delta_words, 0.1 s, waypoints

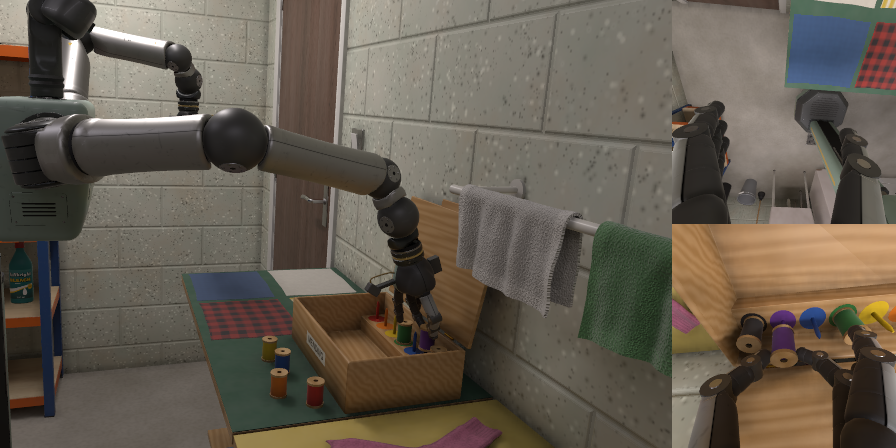R 202 409 1068, 33 94 12, -33 -1 95, 27, tips 0 -23 145, 23 78 145, 0 21 146, -23 87 141. L -426 185 1710, 0 100 0, 33 0 -94, 126, tips 0 76 145, 23 -74 147, 0 -74 147, -23 -74 147. Base. Camera 527, 1 20 98, 100 -6 0

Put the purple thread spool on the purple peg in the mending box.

R left 1 down 6 tipaway 0 close 15t500507498i500500500m500488496r500501499 L right 0 B500500500
